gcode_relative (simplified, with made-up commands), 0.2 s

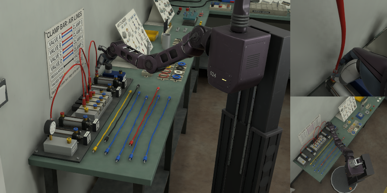R 247 -791 107, 46 -19 -87, -37 -93 1, 8, tips 13 25 104, 13 55 105, 5 35 58, -8 34 52, -18 32 49. Base. Camera 1131 990 924, -50 -74 -45, -84 55 3

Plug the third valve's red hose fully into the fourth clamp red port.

G91 G1 X-0.1 Y0.5 Z1.3 A0.0 B0.0 C0.0 S4.4
M100 (thumb) -0.6 4.5 0.0
M100 (index) -0.1 -4.1 0.1
M100 (middle) 0.0 2.3 2.1
M100 (ring) 0.0 0.0 2.4
